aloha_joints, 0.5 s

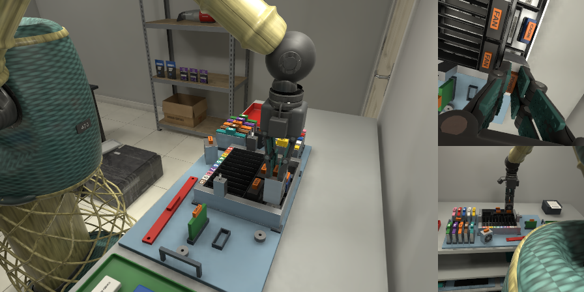R joints 146 -12 1 94 12 -52 101, 783 -103 1032, 1 -1 -100, 98 -18 1, 12. Torso joints 581. Base. Camera 784 -605 1372, -22 83 -51, 97 25 -1
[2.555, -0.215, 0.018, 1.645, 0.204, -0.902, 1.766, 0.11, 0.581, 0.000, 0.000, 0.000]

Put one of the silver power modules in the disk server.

[2.542, -0.208, 0.019, 1.652, 0.213, -0.882, 1.765, 0.00, 0.581, 0.000, 0.000, 0.000]
